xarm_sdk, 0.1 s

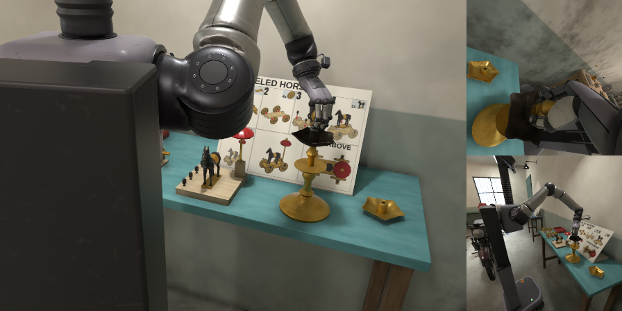R 432 -365 237, 0 0 -100, -88 -47 0, 21, tips 13 19 104, 18 52 106, 3 52 106, -10 51 102. Base. Camera -431 -215 566, 90 5 -44, 7 -100 4
arm.set_servo_cartesian([431.5, -364.6, 237.2, 179.8, -0.1, -62.2])
arm.set_gripper_position(221)
arm.move_thumb(12.6, 18.5, 104.4)
arm.move_index(17.7, 52.0, 106.0)
arm.move_middle(3.4, 52.2, 105.8)
arm.move_ring(-10.4, 51.0, 102.4)
base.move(0.0, 0.0, 0.0)

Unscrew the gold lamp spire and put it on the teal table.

arm.set_servo_cartesian([433.4, -362.9, 237.2, 179.8, 0.0, -57.7])
arm.set_gripper_position(47)
arm.move_thumb(13.6, 33.5, 101.4)
arm.move_index(17.7, 44.0, 103.0)
arm.move_middle(3.4, 51.2, 103.8)
arm.move_ring(-10.4, 46.8, 102.4)
base.move(0.1, -0.1, 0.0)
